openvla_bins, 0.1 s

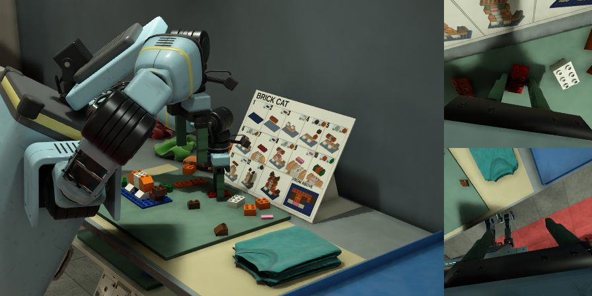R -63 1 1512, 1 95 31, 38 28 -88, 110. L -9 122 2134, 1 95 31, 17 31 -94, 44. Base. Camera 1613, -1 -95 -31

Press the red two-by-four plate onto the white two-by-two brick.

128 128 128 128 128 128 255 128 129 128 128 128 128 102 128 128 128
